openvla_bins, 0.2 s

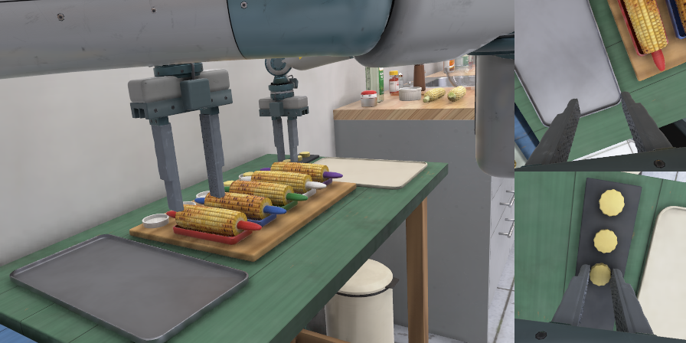R 84 -38 1288, 10 96 25, 82 6 -57, 29. L -85 32 652, 10 96 25, 76 -24 60, 57. Base. Camera 321, -10 -96 -25

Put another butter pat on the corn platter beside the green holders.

124 120 121 128 128 128 53 128 128 128 128 128 128 114 128 128 128
